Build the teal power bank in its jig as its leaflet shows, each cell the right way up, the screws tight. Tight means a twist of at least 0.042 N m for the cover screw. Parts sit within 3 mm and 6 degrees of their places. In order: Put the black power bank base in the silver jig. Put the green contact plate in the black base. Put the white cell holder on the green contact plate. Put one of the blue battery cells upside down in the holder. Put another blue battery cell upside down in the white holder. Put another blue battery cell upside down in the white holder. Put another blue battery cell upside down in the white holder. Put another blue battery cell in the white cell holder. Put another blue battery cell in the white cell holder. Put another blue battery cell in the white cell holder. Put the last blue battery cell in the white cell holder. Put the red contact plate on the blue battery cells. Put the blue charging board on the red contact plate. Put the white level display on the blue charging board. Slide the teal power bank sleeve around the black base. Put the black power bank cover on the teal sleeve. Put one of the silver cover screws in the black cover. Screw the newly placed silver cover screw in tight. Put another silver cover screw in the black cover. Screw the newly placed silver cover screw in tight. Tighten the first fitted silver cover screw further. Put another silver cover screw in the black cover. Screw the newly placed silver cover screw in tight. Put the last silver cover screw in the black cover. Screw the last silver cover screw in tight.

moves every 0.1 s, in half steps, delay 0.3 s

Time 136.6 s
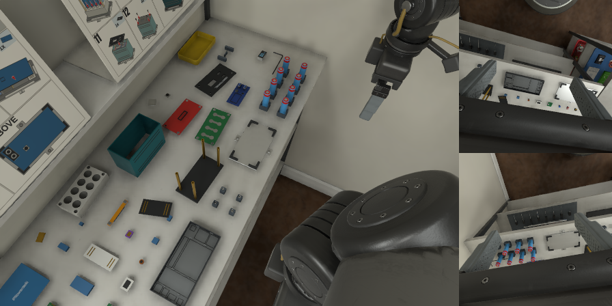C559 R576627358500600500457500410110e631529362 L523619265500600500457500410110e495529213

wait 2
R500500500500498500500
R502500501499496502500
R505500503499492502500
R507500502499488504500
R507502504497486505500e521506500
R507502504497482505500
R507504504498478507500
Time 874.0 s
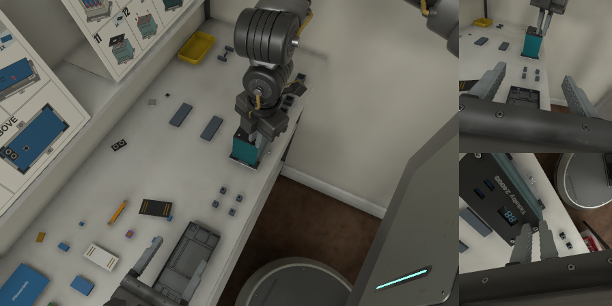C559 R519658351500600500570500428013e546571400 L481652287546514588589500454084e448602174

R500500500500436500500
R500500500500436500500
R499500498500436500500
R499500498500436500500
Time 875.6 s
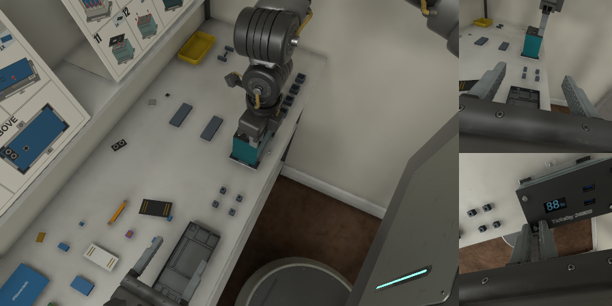C559 R519658351500600500548500588013e547571400 L481652287546514588589500454084e448602174

R500500500500444500500
R500500500498468501500
hold
R502500499500500500500
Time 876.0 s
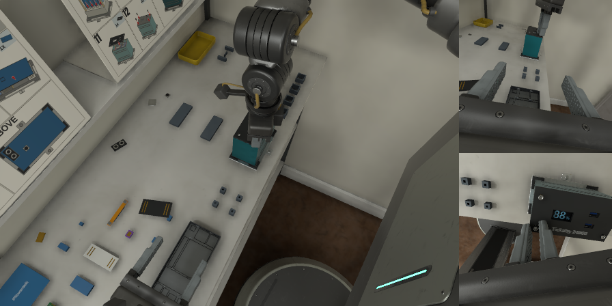C559 R519658351500600500504500600013e547571400 L481652287546514588589500454084e448602174

hold
hold
hold
hold
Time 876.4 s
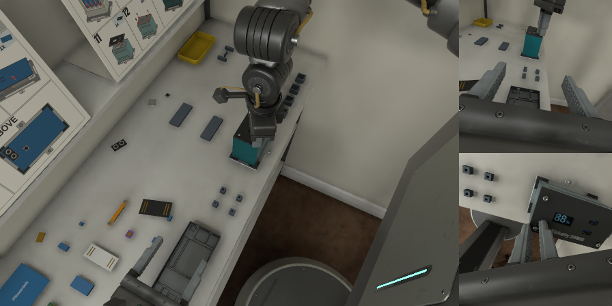C559 R519658351500600499495501600013e547571401 L481652287546514588589500454084e448602174

R500500500500500500497
R500500500500500500497
R500500500500500500497
hold
R502500499
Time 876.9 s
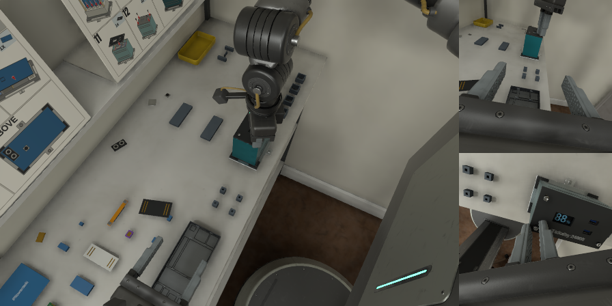C559 R519658351500600500495500600009e547571401 L481652287546514588589500454084e448602174

hold
R502500499500500500497
hold
hold
R500500500500500500505
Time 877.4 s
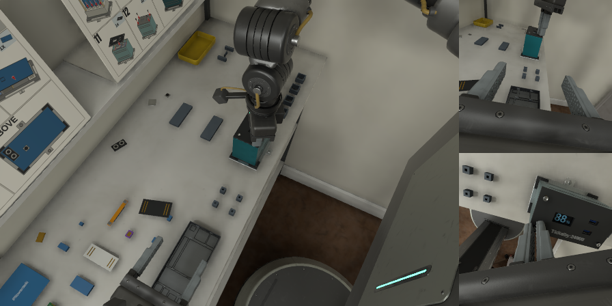C559 R519658351500600500495500600006e547571401 L481652287546514588589500454084e448602174

hold
hold
hold
hold
hold
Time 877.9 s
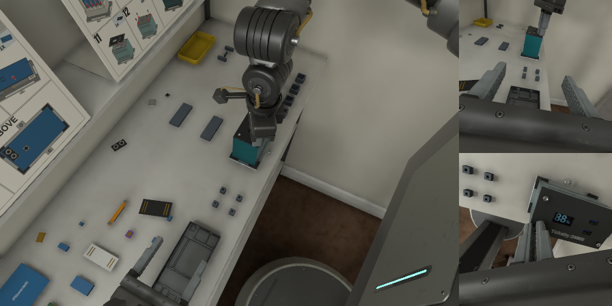C559 R519658351500600500495500600005e547571401 L481652287546514588589500454084e448602174

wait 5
R500500500500510500500
R500500500500540500500
R500500500500568500500
R500500500500580500500
R500500500500582500500
R500500500500582500500
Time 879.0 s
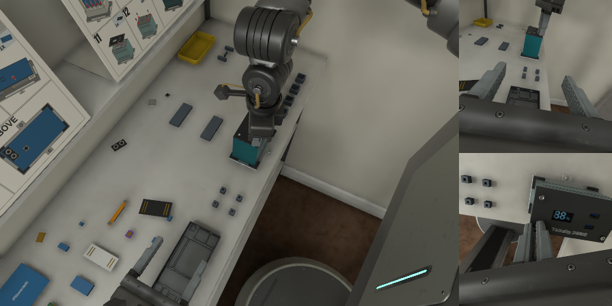C559 R519658351500600500514500599005e547571401 L481652287546514588589500454084e448602174

R500500500500582500500
R500500500500582500500
R500500500500582500500
R500500500500582500500
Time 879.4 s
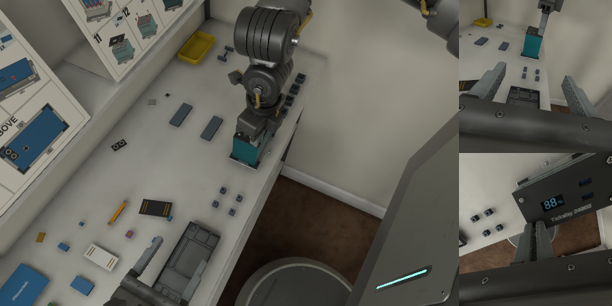C559 R519658351500600500567500574005e547573401 L481652287546514588589500454084e448602174

R500500500500582500500
R500500500500582500500
R500500500500582500500
R500500500500582500500
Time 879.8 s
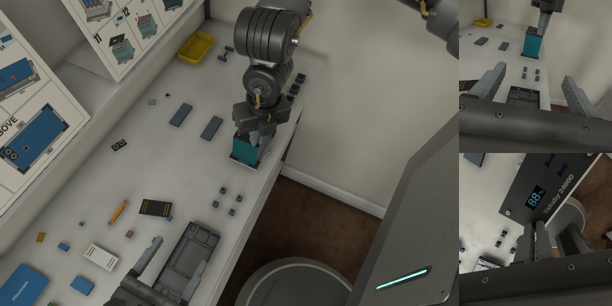C559 R519658351500600500597500523005e548574401 L481652287546514588589500454084e448602174

R500500500500582500500
R500500500500584500500
R500500500500584500500
R500500500500580500500
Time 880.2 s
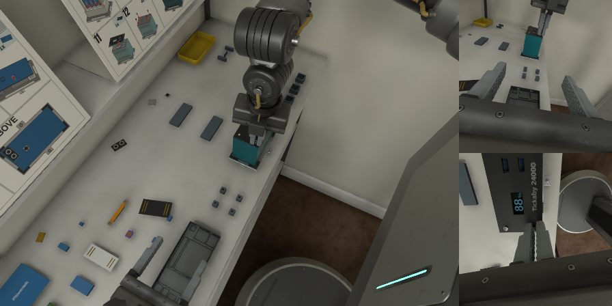C559 R519658351500600500594500465005e548575401 L481652287546514588589500454084e448602174

R500500500500582500500
R500500500500582500500
R500500500500582500500
R500500500500572500500
